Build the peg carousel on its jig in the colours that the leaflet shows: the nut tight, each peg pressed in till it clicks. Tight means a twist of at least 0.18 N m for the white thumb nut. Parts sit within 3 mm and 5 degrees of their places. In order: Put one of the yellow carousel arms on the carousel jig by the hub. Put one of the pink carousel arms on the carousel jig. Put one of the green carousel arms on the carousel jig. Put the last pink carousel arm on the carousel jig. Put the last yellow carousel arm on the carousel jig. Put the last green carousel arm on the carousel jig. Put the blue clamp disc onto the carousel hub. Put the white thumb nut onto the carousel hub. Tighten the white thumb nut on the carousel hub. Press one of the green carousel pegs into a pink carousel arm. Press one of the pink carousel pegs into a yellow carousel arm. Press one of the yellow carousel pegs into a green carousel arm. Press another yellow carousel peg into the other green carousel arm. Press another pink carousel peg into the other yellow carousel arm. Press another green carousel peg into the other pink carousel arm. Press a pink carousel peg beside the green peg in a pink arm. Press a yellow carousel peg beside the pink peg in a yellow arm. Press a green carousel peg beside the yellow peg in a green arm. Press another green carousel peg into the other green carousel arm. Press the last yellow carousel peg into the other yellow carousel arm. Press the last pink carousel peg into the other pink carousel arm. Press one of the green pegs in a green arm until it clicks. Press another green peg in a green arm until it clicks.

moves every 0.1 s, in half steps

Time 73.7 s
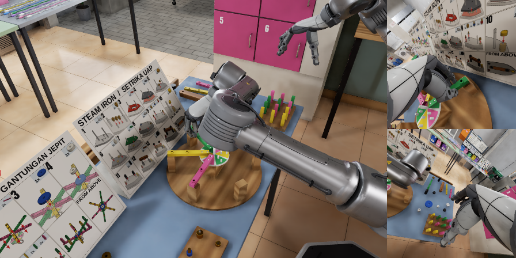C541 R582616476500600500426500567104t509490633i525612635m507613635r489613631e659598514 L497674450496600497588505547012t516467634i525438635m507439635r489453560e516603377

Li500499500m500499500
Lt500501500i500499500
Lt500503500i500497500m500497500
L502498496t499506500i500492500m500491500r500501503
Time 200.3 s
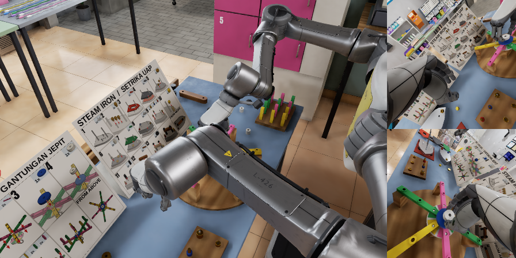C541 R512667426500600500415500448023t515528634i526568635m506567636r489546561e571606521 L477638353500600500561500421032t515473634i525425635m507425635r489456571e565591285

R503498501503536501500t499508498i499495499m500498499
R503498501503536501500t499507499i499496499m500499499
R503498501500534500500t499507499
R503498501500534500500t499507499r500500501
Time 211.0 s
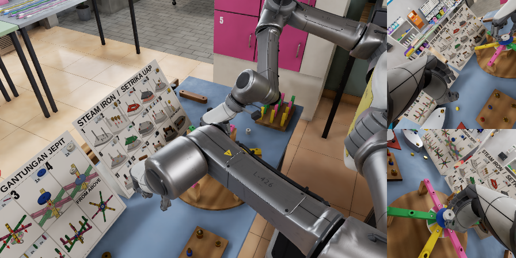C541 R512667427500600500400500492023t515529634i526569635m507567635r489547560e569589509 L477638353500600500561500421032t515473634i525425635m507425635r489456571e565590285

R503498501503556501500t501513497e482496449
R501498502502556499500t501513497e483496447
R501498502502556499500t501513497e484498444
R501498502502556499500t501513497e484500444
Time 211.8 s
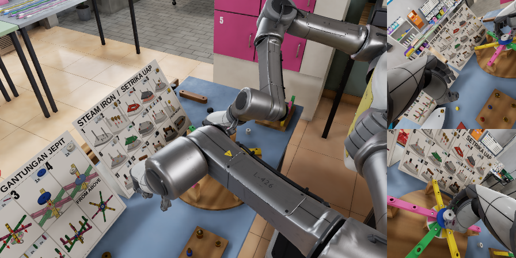C541 R512667427499600499428500570023t515529634i526569635m507567635r489547560e563589488 L477638353500600500561500421032t515473634i525425635m507425635r489456571e565591285

R503500503501556497500e490512449
R503500501501556497500t501513497m500497499e490514449
R503500503502546499500e495502451
R503500503502534499500t501513497e501486456
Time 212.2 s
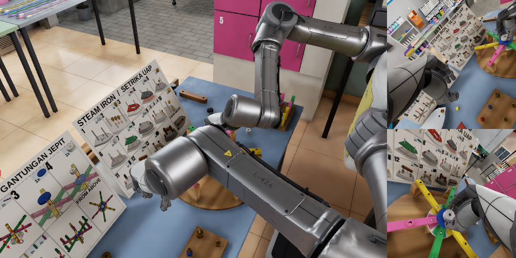C541 R512667427500600499460500592023t515529634i526569635m507567635r489547560e562590479 L477638353500600500561500421032t515473634i525425635m507425635r489456571e565590285

R503500503502520499500e502488468
Re501496483
R503500503501502497500
hold
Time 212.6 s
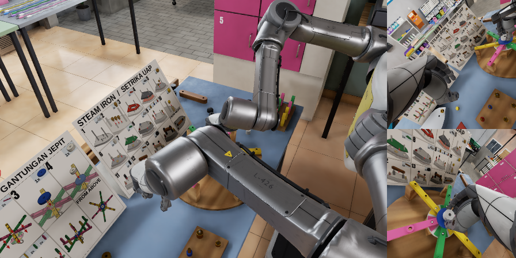C541 R513667427500600500469500595023t515529634i526569635m507567635r489547560e562587475 L477638353500600500561500421032t515473634i525425635m507425635r489456571e565591285

Rt501511497i499496499
Rt500505499i500498499m500499499
Rt500499500i500501500m500501500
hold
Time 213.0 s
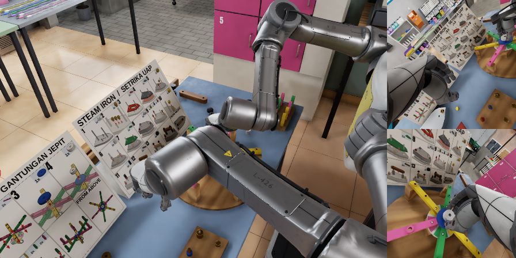C541 R512667427500600500469500595025t515527634i526569635m507568635r489547560e562587475 L477638353500600500561500421032t515473634i525425635m507425635r489456571e565591285

Rm500501500
Rt500501500i500502500m500502500
Rt500499500i500503500m500503500
Rt499496499i500507500m500508500r500499502
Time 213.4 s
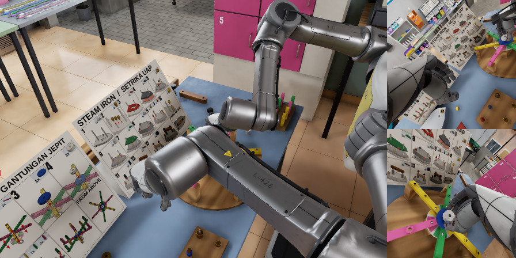C541 R512668427500600500469500595030t514525634i526572635m507570635r489547560e562587475 L477638353500600500561500421032t515473634i525425635m507425635r489456571e565591285

Rt499492499i500510500m500511500r500499505
Rr500499506
Rt500497500r500499506
Rt500501500r500499505
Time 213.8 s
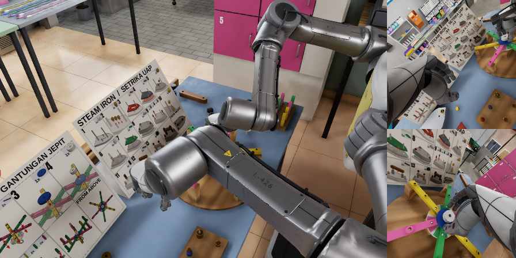C541 R513668427500600501469500595046t513518634i526581635m507580635r489545567e562587475 L477638353500600500561500421032t515473634i525425635m507425635r489456571e565591285

Rm500501501r500498504
R503498501500486500500r500499503
R503498501500466500500r500499502
R503498501498446501500
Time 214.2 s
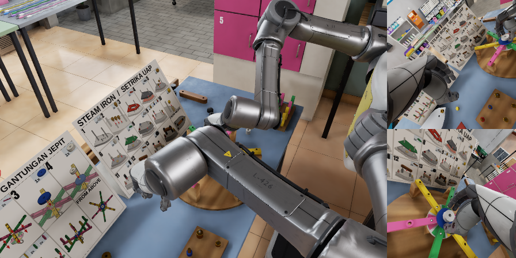C541 R512668427500600501453500588045t514520634i526581635m507581636r489544571e562587477 L477638353500600500561500421032t515473634i525425635m507425635r489456571e565591285

R503498501498428501500
R502498499500418500500e510488564
R502498499498418501500e513492567
R502498499498418501500e515500575
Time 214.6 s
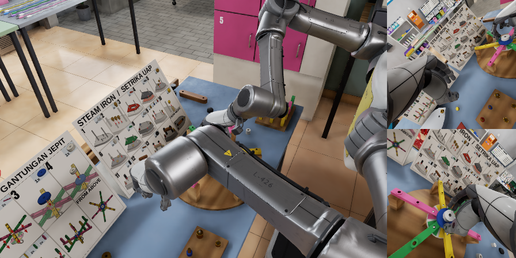C541 R512667427500600501415500552045t514520634i526581635m507581636r489543571e565584491 L477638353500600500561500421032t515473634i525425635m507425635r489456571e565590285

R503500501498416501500e518508576
R503498501497416499500e520512577
R503498501497416499500e520514571
R503498501498416501500e520510563
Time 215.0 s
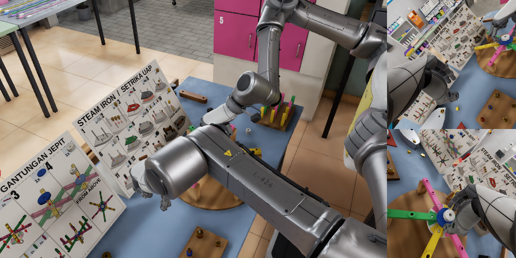C541 R512668426500600502402501482045t514520634i526581635m507581636r489543571e569585507 L477638353500600500561500421032t515473634i525425635m507425635r489456571e565590285

R504498499498416501500e520502548
R504498499497418499500e517488528
R503500501497418497500e515462500
R503498501497428499500e509442470
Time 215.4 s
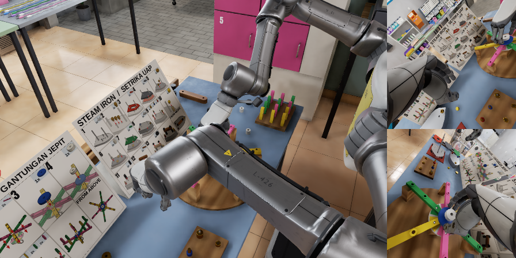C541 R513668426501600502431502428045t514520634i526581635m507581636r489543571e573581512 L477638353500600500561500421032t515473634i525425635m507425635r489456571e565590285

R498494501496444501500e504458465
R497494499496452501500e494518500
R501496497498446501500e481594540
R503500501502430499500e475634539
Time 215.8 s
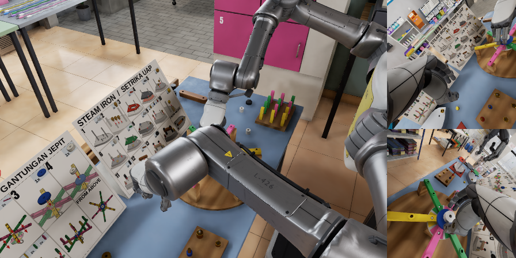C541 R512668426499600501466500406045t514520634i526581635m507581636r489543571e572584513 L477638353500600500561500421032t515473634i525425635m507425635r489456571e565590285

R503500503501420497500e470628505
R506498498499416498500e468602472
R506496498499424498500e471570455
R504498499501440497500e475544447
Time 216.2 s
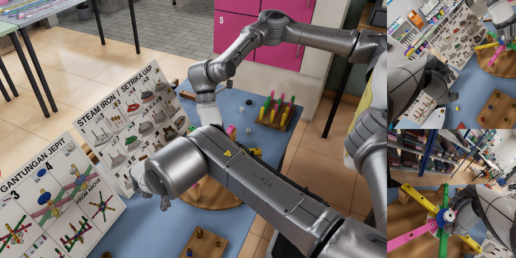C541 R512668426500600499519500402045t514520634i526581635m507581636r489543571e566606511 L477638353500600500561500421032t515473634i525425635m507425635r489456571e565590285

R503500501502460499500
R503500501502482499500
hold
hold
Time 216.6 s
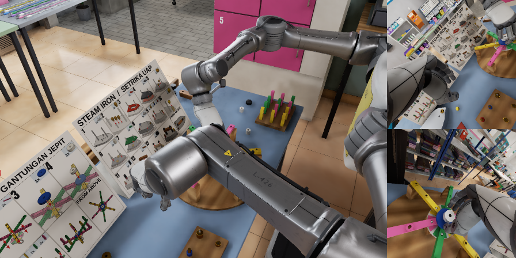C541 R512668426500600500536500407045t514520634i526581635m507581636r489543571e564609506 L477638353500600500561500421032t515473634i525425635m507425635r489456571e565590285

hold
Rt500502501i500498501m500496500
Rt501504501i500496501m500494500
Ri500495500
Rt501505500i500493500m500494500
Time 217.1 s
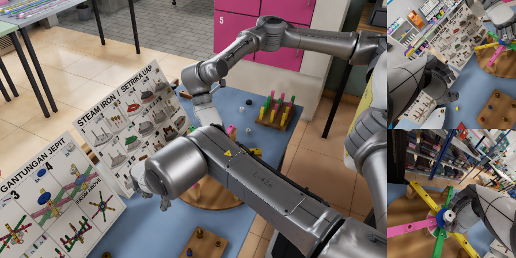C541 R512668426500600500536500407037t514523634i526578636m507576636r489543571e564609506 L477638353500600500561500421032t515473634i525425635m507425635r489456571e565590285

Rt501505500i500493500m500494500
Rt501505500i500494500m500494500
Rt500500499i500493500m500494500
Rt500499500i500493500m500494500
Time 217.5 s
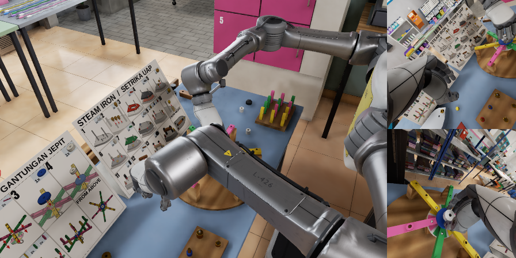C541 R512668426500600500536500407027t515526634i526570636m507569636r489543571e564609506 L477638353500600500561500421032t515473634i525425635m507425635r489456571e565590285

Ri500494500m500494500
Ri500499499m500494499
R503498503500506500500t501505499i499496499m500498499
R502498506500518500500t501510498i499495498m500498498r500500498
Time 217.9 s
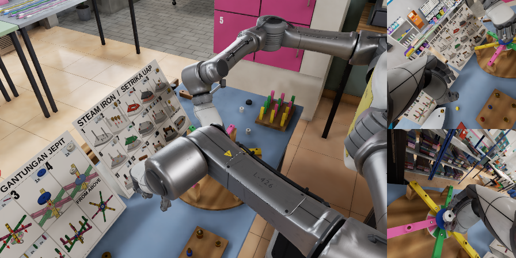C541 R512668425500600500536500407025t514524635i526566636m507565636r489543571e564609506 L477638353500600500561500421032t515473634i525425635m507425635r489456571e565590285

R502498506501532502500t501513497i499493498m500496497r500500497
R501498504501548502500t501512498i499492498m499494498r500500497e517472534
R503498503500558500500t501512497i498491497m499493497r500500497e519456534
R503498503498560501500t501512497r500500497e522446529
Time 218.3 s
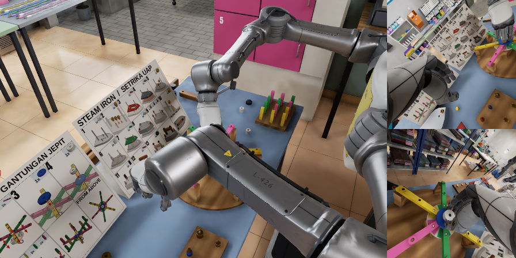C541 R512668426501600501502501400023t515527634i526567636m507566636r489543568e568602513 L477638353500600500561500421032t515473634i525425635m507425635r489456571e565590285

R505498503499560503500t501512497r500500497e519432515
R503498503501560502500t501513497r500500497e518416496
R503498503501558502500t501512498r500501497e517402474
R505498503499556503500t500512498r500501497e515416468
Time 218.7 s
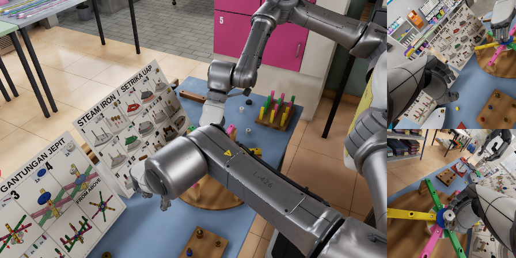C541 R512668426500600501458501409022t515527634i526566636m506565635r489544564e572584512 L477638353500600500561500421032t515473634i525425635m507425635r489456571e565590285

R505498503498556501500t500512498r500501497e507474496
R505498503500556500500t500513497r500501498e498526520
R503500503498558501500t500513497e494546521
R503500503499560503500t500513497r500502499e490542509
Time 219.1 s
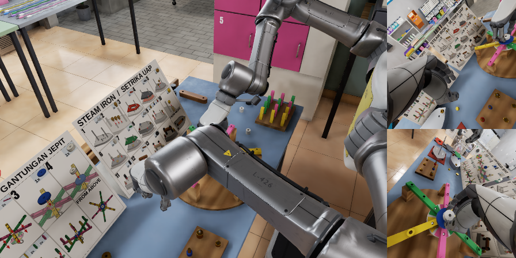C541 R512668426501600500424501435022t515527634i526566636m506565635r489545561e573584514 L477638353500600500561500421032t515473634i525425635m507425635r489456571e565590285

R504500501501562502500t500512497m500494498e487530493
R504500501501560502500t500512497e483518480
R504500501500560500500t500512497e482510470
R503500501500560500500t500512497e482504462
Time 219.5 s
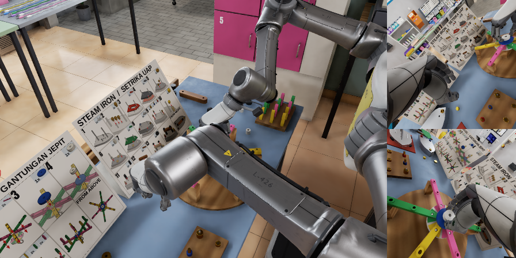C541 R512668426500600500403500476022t515527634i526566636m507565635r489547560e570588512 L477638353500600500561500421032t515473634i525425635m507425635r489456571e565590285

R503498503503560501500t500512497e481498454
R504498501503560501500t500513497e481496447
R504498501501560502500t500513497e482496443
R504498501500560500500t500513497e484496442
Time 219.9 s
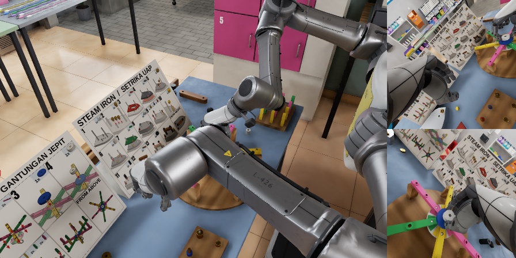C541 R512668427500600500402500521022t515527634i526566636m507565635r489547560e566588502 L477638353500600500561500421032t515473634i525425635m507425635r489456571e565590285

R504498501502560499500t500513497
R504498501502560499500t499513497
R504498501502560499500t499513497m500495498
R506498500502560499500t499513497e490496434
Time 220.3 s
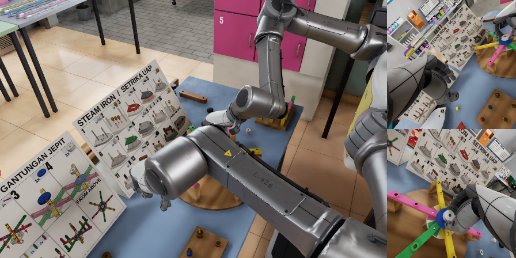C541 R512668427500600499421501562022t515527634i526566636m507565635r489547560e563588491 L477638353500600500561500421032t515473634i525425635m507425635r489456571e565590285

R506498500503560501500t499513497i499492498e493490431
R504498499503560501500t499513497e493502437
R504498499502556499500t499513497e492512448
R504498501502544499500t499513497e494512460
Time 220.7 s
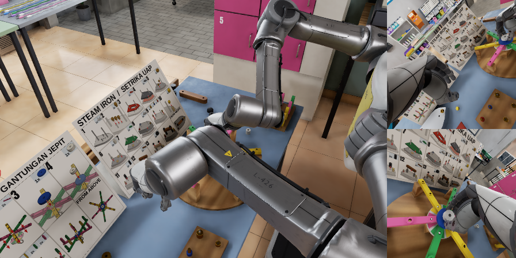C541 R513668427500600500451500587022t515527634i526566636m507565635r489547560e562587479 L477638353500600500561500421032t515473634i525425635m507425635r489456571e565590285

R503498501500532500500t499513497
R503498501500516500500t499513497
Rt499513497
Rt499512497
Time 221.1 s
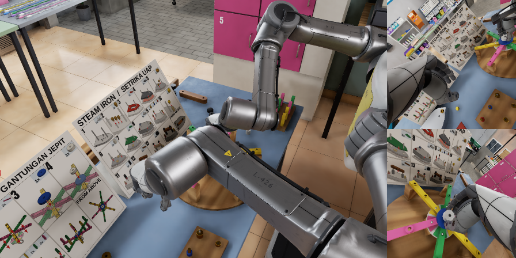C541 R513668427500600500469500595022t515527634i526566636m507565635r489547560e562588476 L477638353500600500561500421032t515473634i525425635m507425635r489456571e565590285

Rt499509498i499494498m500497499
Rt499506499i499496499m500498499
Rt500502500i500499500m500499500
Rt500501500i500501500m500501500
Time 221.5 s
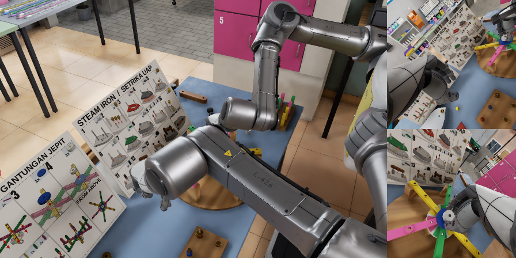C541 R513668427500600500469500595025t514525634i527567636m507566636r489547560e562588476 L477638353500600500561500421032t515473634i525425635m507425635r489456571e565590285

Rt500500499i500501500
Ri500501500m500501500
Rt500499500i500501500m500501500
Rt499497500i500504500m500504500
Rt499493500i499509499m500511499r500498504
Rt499492500i499513500m500514500r500499506
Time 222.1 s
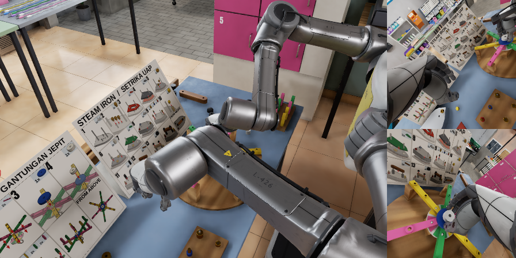C541 R513668427500600500469500595037t514520634i526573636m507573635r489545562e562588476 L477638353500600500561500421032t515473634i525425635m507425635r489456571e565590285

Rt499495500i499510500m500511500r500499506
Rt500499500r500499506
Rt500502500r500498505
R503498501500496500500t500503500
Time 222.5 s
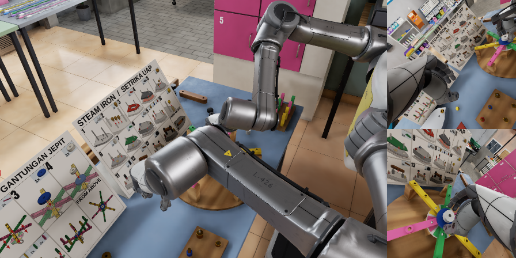C541 R513668427500600500468500595047t513518634i525581636m507581635r489544570e562588476 L477638353500600500561500421032t515473634i525425635m507425635r489456571e565590285

R503498501500480500500
R503498501500460500500t500502500r500500501
R501498502500438500500
R500498500498422501500
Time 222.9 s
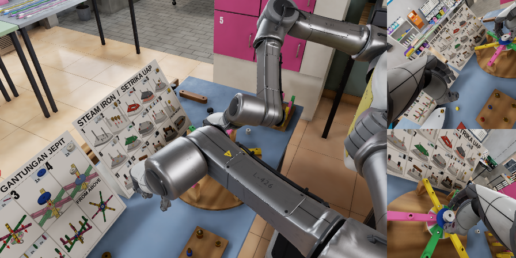C541 R512668427501600501436500577045t514520634i525581636m507581635r489543571e562587482 L477638353500600500561500421032t515473634i525425635m507425635r489456571e565590285

R502498499498418501500e512488565
R502498499498416501500e515492569
R502498499498416501500e517502574
R502498499498418501500e520508576
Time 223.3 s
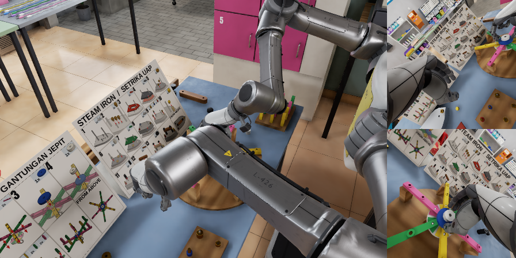C541 R512668427500600501403500524045t514520634i525581636m507581635r489543571e566585497 L477638353500600500561500421032t515473634i525425635m507425635r489456571e565590285

R502496499498416501500e521512573
R502496499497416499500e522512569
R503498501497416499500e521508559
R503498501496416501500e520496542
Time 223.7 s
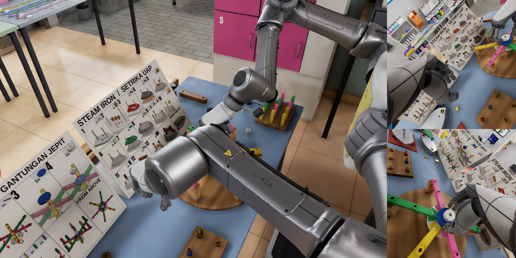C541 R513668426500600502408501461045t514520634i525581636m507581635r489543571e570586511 L477638353500600500561500421032t515473634i525425635m507425635r489456571e565590285

R502498499496418499500e516476518
R504496499497422499500e511454488
R501494502497434499500e506446467
R499494503498446501500e498482482
